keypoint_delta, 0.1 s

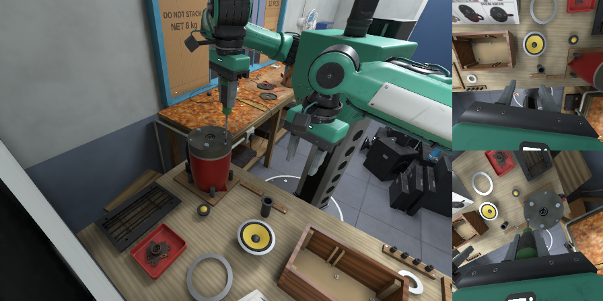R 10 232 527, 0 100 0, -56 0 83, 29. L 186 305 360, 0 100 0, -63 0 78, 50. Base. Camera 602, 2 61 79, 100 -4 0

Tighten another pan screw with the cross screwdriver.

R500500500491500530512500470 L500500500 B500500500
